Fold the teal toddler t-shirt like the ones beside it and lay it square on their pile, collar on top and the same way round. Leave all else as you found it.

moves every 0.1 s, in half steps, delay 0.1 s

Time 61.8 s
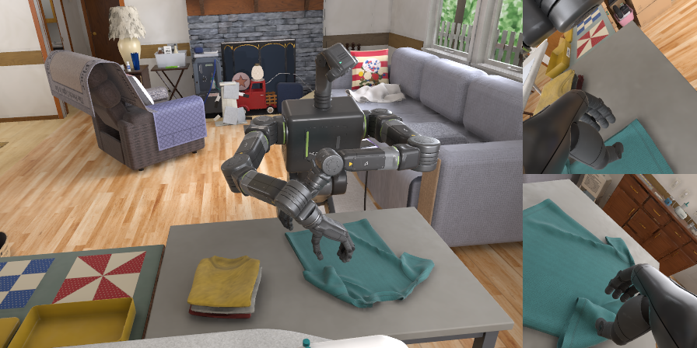C525 R538669474501600500599499517041t516521624i521576625m504577625r488578622l473580609e475633532 L517671520503600501597497525031t515476624i521429625m504430625r487429622l472427609e616624540

R501538510499496498500 L492536502
R501538510e497516503 L492534502499500498500
R500530508 L496528501499500498500
R500520506 L499518502501500498500
R501510504500498500500 L501508502
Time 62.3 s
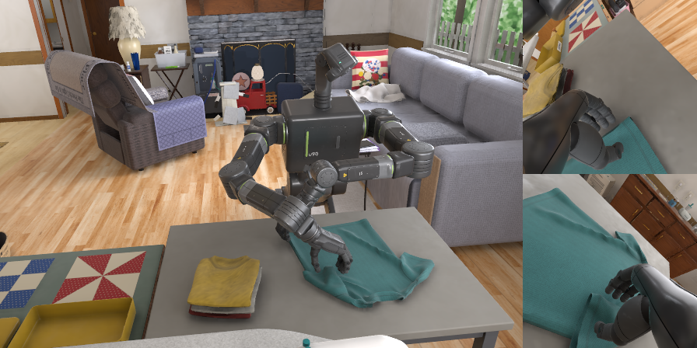C525 R538679475502600500598498519045t515517625i521577625m504577625r488578622l473580609e473637533 L516681520506600502597494524031t515476624i521429625m504430625r487429622l472427609e613629539

hold
hold
hold
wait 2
R503496503
hold
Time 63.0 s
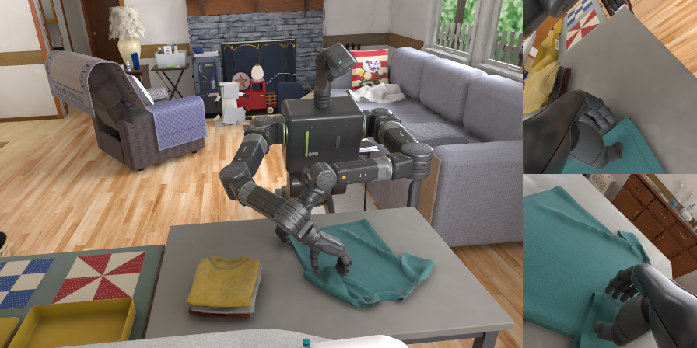C525 R538680476502600500598498520045t515517625i521577625m504577625r488578622l473580609e474638533 L515681520506600502597493524031t515476624i521429625m504430625r487429622l472427609e613629539

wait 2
R501500504 L501500502
R501504504500502500500 L501502502498500499500
R501508504 L501506502
R501508502 L501506504
R502506501 L503508503
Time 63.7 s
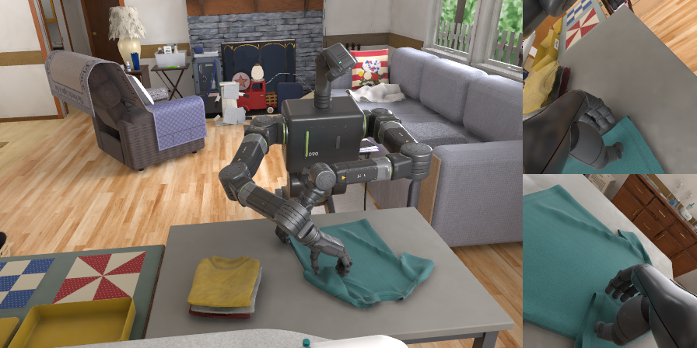C525 R538682476502600500598498519045t515517625i521577625m504577625r488578622l473580609e473639533 L515683520507600501597493524031t515476624i521429625m504430625r487429622l472427609e612629539

R502506501 L502508501
L502506501
R501496502 L502498501
hold
hold
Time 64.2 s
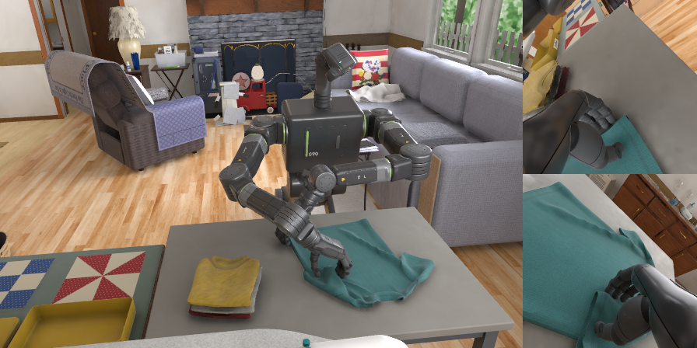C525 R538683476502600500598498519045t515517625i521577625m504577625r488578622l473580609e474639533 L515683520507600501597493524031t515476624i521429625m504430625r487429622l472427609e612630539

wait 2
Li500500501
Rt500500499
L503500503499500502500
L503504503500500506500i501500500
L503504503500500506500
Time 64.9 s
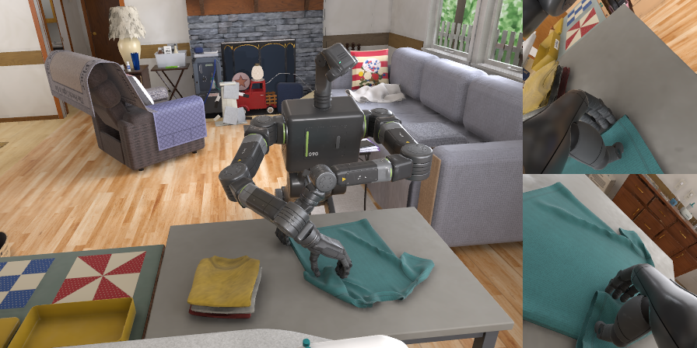C525 R538683476502600500598498519045t515517624i521577625m504577625r488578622l473580609e474639533 L515683520504600501597496524031t515476624i521430626m504430625r487429622l472427609e614630540

L503502503497500505500
L503502503499500502500
Rt501501501
Lt500501501
L501502502500500500500
Li500499500
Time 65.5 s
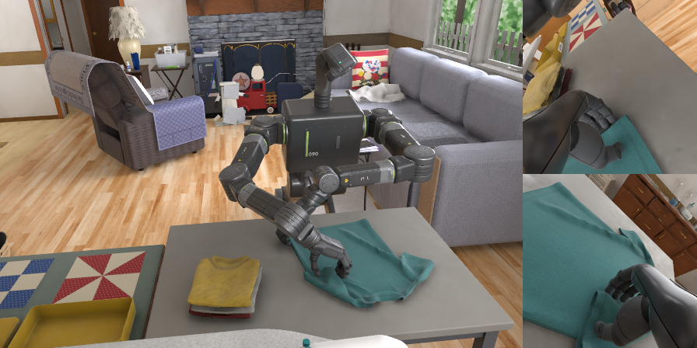C525 R538683476502600500598498519045t515517625i521577625m504577625r488578622l473580609e473639533 L515684520502600500597498524031t515476625i522430626m504430625r487429622l472427609e615631540

hold
Rt500504500i500497500m500496500r500496500l500497500 L503502503t500496500i499505500m500504500r500504500l500504500
R499498502t500505500i500495500m500495500r500495500l500495500 L505502503t500495500m500505500r500505500l500505500
R496500501t500505500m500495500r500494500 L509502502t500494500i500506500m500505500r500505500l500505500
R496502501t500505500i500496500m500495500r500494500l500495500 L509500504t500494500i500506500m500505500r500505500l500505500
R496500501t500505500i500496500m500495500r500494500l500495500 L507500504t500495500i500506500m500505500r500505500l500505500
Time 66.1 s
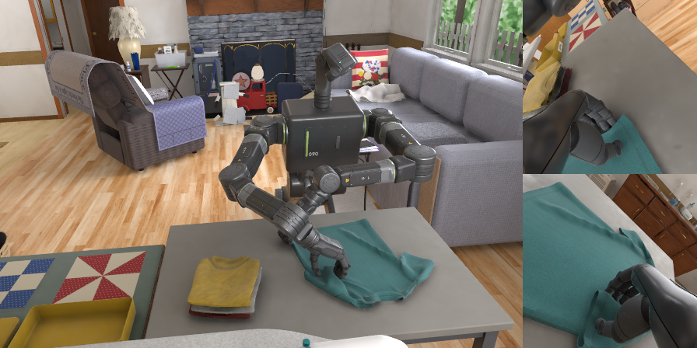C525 R537683476502600500598498519034t515522625i521572625m504571625r488571622l473574609e473639533 L517684520502600500597498524019t515471625i521436626m504436625r487435622l472433609e616631540

R494500502t500505500i500496500m500495500r500494500l500495500 L507502502t500495500i500507500m500505500r500506500l500505500
R494502502t500505500i500496500m500495500r500494500l500495500 L507500502t500495500i500507500m500505500r500506500l500505500
R494502502t500505500i500496500m500495500r500494500l500495500 L507500504t500495500i500507500m500505500r500506500l501505500
R494500500t500506500i500496500m500495500r500494500l500495500 L507502504t500494500i500507499m500505500r500506500l501505500
R494502500t500506500i500496500m500495500r500494500l500495500 L507502502t500494500i500508499m500505500r500506500l500505500
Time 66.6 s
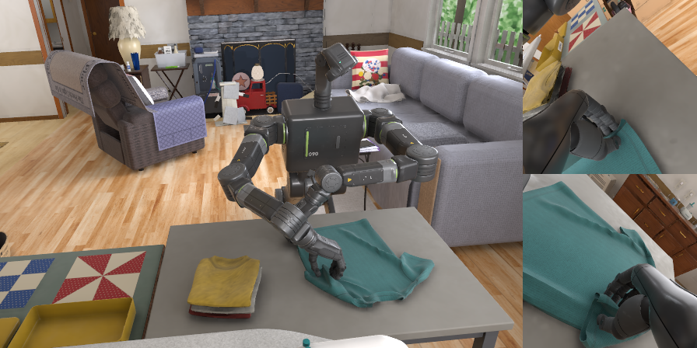C525 R535683475502600500598498519020t516529625i521565625m504563625r488561622l472566609e472639533 L518684521502600500597498524004t515464625i521446626m504444626r487444622l473441609e618631540

R494502502t499506500i500496500m500495500r500494499l500495500 L507500502t500494500i500507499m500505500r500506500l500505500
R494502502t499506499i500496500m500495500r500494499l500495500 L507502502t500492499i500507498m500506499r500506500l500505500
R494502502t500506499i500496500m500495500r500495500l500495500 L505502503t500497499i499503499m500506499r500505499l500505500
R494500502t500505500i500495500m500495500r500496500l500494500 Lt500494498i499504499m500502499l500505500
R496500501t500504500i500495500m500495500r500495500l500494500 Lt501485495i499508497m500503498
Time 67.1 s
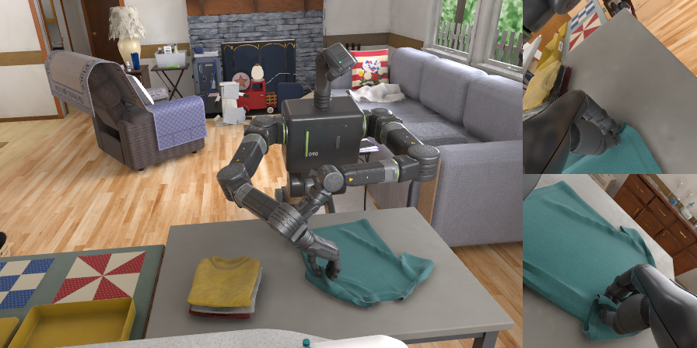C525 R533683475502600500598498519004t515537624i521559625m504555626r488553622l472558609e472639534 L519683521502600500597498524000t514463626i521449626m504449626r487453621l472449609e619631540

R496502501t500504500i500495500m500494500r500495500l500494500 Lt502478492i499512495m500505497
Rt500505500i500495500m500494500r500495500l501494500 L502500501t503474490i498515494m500506497
Rt500506500i500494500m500493499l501495500
Rt500502499i500492499
Ri499491498m500497498 L501502502
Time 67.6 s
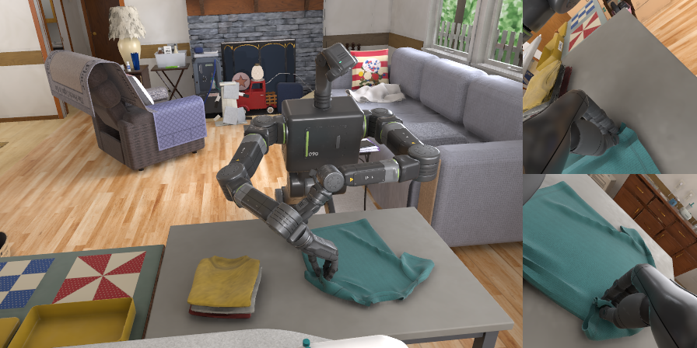C525 R533683475502600500598498519001t515537626i522555627m503551627r488547622l473549610e472639534 L519683521502600500597498524000t513462625i518448626m503448626r487453621l472451609e619631540

Rt500512496m501494497
Rt501521493i499490496m501493496
R499502502t502528490i499487495m501491496
hold
hold
Ri497486494m501490495
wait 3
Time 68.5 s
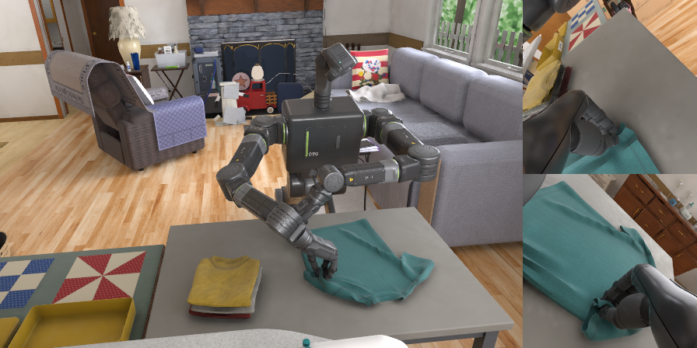C525 R533683475502600500598498519000t515538626i522554627m504551627r488547622l473549609e471639534 L519683521502600500597498524000t513462625i518448626m503448626r487453621l472451609e619631540

R501496502 L502498501
R502490501 L504494501499500502500
R504480501501502502500 L504486501500500506500
R509470502501504504500 L507480502500500508500
R514468505499506502500 L509480504498500509500
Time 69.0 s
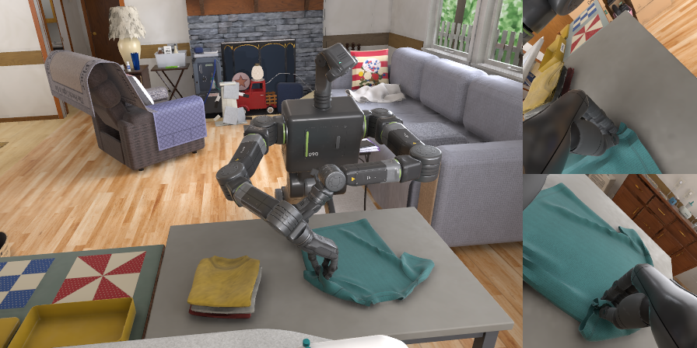C525 R533679475501600501599499517000t515538626i522554626m504551627r488547622l473549609e472637533 L520681521499600500597501524000t513462625i518448626m503448626r487453621l472451609e621631541

R516472504499508502500 L511482503498500509500
R517476502500510500500 L511484503498500509500
R521478503500514500500 L514484505497500511500
R526480506500518500500 L514486505497500513500
R530482505500522500500 L516488506497500513500
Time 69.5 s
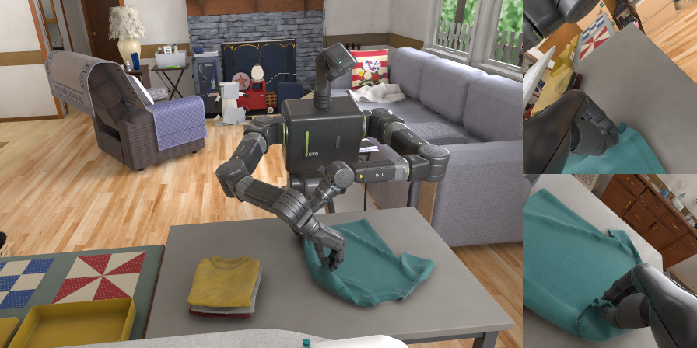C525 R539673475500600500600500506000t515538626i522554626m504551628r488547622l473549609e471635533 L522677521489599497596511524000t513462625i518448626m503448626r487453621l472451609e628633543

R534486505500524500500 L516490506497500511500
R534488505500524500500 L514492507497500511500
R528492505500518500500 L512496505498500509500
R519496503500512500500e502492499 L509498504500500506500
R511496503
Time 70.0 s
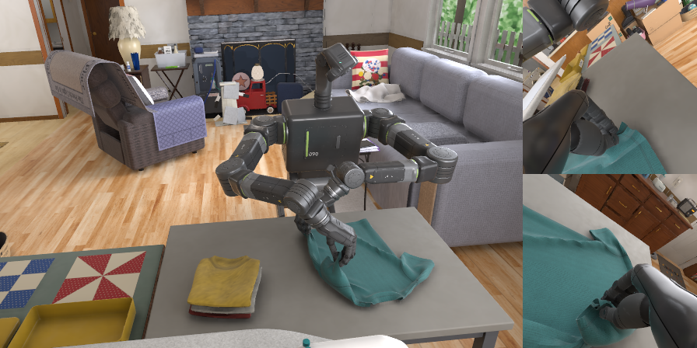C525 R546671476500600501599500487000t515538626i522554626m504551628r488547622l473549609e471634533 L525676522480598495595520524000t513462625i518448626m503448626r487453621l472451609e635636545

R502496501499502498500
hold
hold
hold
hold
R505498503499504502500 L503496503499498502500
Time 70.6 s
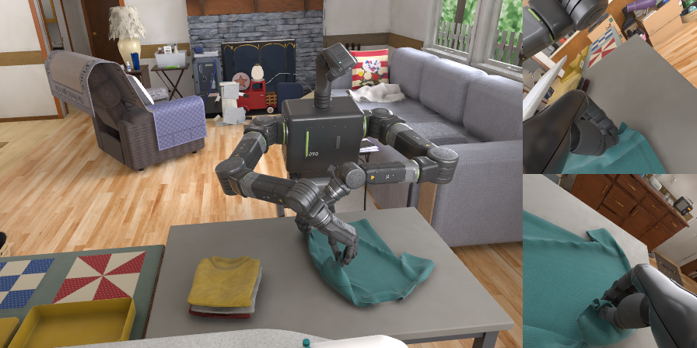C525 R547671476501600501599499487000t515538626i522554626m504551628r488547622l473549609e471633533 L526676522480598496595521524000t513462625i518448626m503448626r487453621l472451609e635636545

R509498502499506502500 L505496503
R515498502500510500500 L507496504497500505500
R521498503500514500500 L510496506498500507500
R526498504499518502500 L514496507498500509500
R530498503499520502500 L516496506496500509500
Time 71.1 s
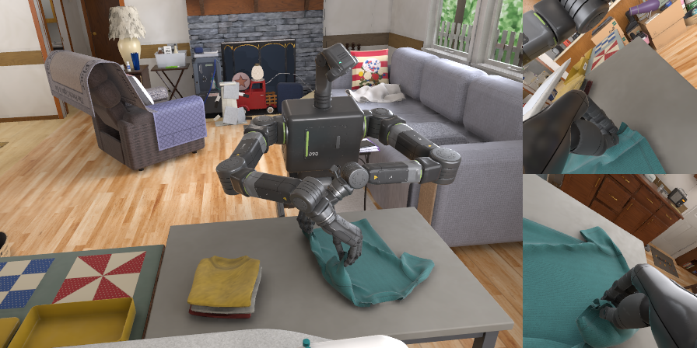C525 R551671476500600500597501476000t515538626i522554626m504551628r488547622l473549609e472633533 L528675523475597494594526524000t513462625i518449626m503448626r487453621l472451609e639638547

R533498500498520501500 L516496506497500511500
R533498500498522501500 L519496508497500511500
R533498502500522500500 L519498508497500511500
R532498502500522500500 L516500506497500511500
R532504502498522501500 L516502506499500511500
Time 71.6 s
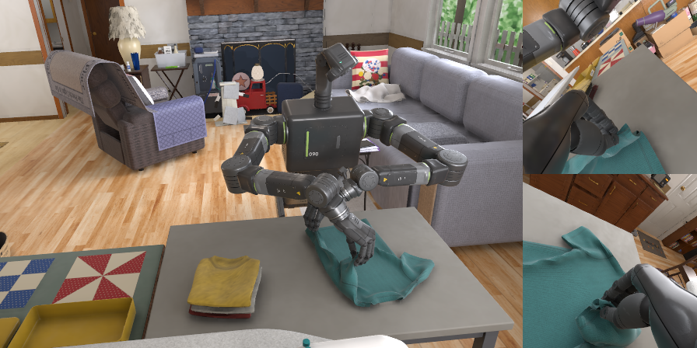C525 R560671475499600500590501456000t514539625i522553626m504551628r488547622l473549609e476631531 L532675524465593491590536523000t513462625i518449626m503448626r487453621l472451609e646642552

R531508500498520499500 L518502506498500509500e525508518
R529510501500520500500 L519506508496500509500e525508518
R529512501500520500500 L519508508497500511500
R529514501500520500500e524496496 L516508506499500511500
R527514499498520501500 L516506504498500509500
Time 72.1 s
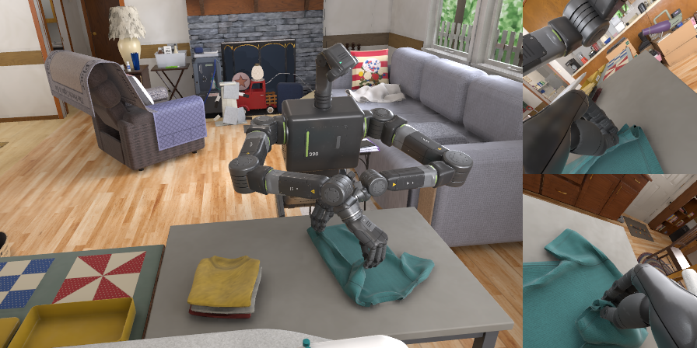C525 R568675475499600500580501440000t514539625i522553626m504551628r488547622l473549609e482631530 L536677525456589489586545522000t513462625i518449626m503448626r487453621l472451609e653645557

R525514500498518499500 L516510506498500507500
R521518501499516498500 L514512507499500504500
R516518500500512500500 L512510505499500504500
R513514501500510500500 L510510506499500504500
R509510502500508500500 L507508504
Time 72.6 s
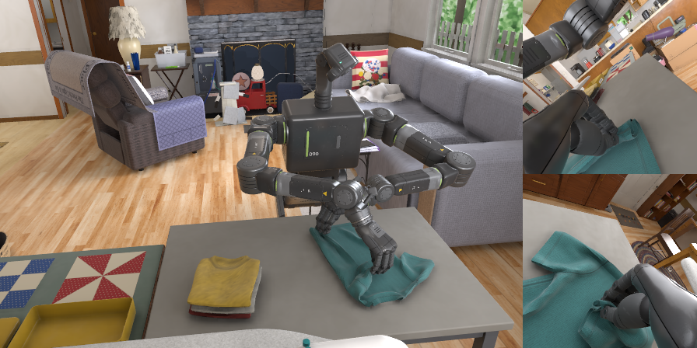C525 R573680475499600500571500430000t514539625i522553626m504551628r488547622l473549609e487632530 L540680526452587487584550521000t513462625i518449626m503448626r487453621l472451609e657648562

R507506502498506501500 L503504503
R502502501 L501500502
hold
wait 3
R496498501 L497498503
L495500503
